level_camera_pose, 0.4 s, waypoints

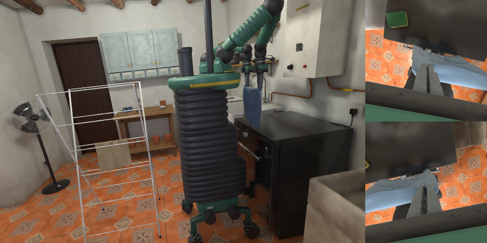R 518 159 1238, 0 100 0, 14 0 -99, 7. L 493 158 1416, 0 100 1, 15 1 -99, 2. Base. Camera 1340, -3 27 96, 99 10 0
R630540559500600500514500401007 L623540604500600501515501401002 B500500500

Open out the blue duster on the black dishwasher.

R657560563514599502514500401006 L651560608514599502514500401000
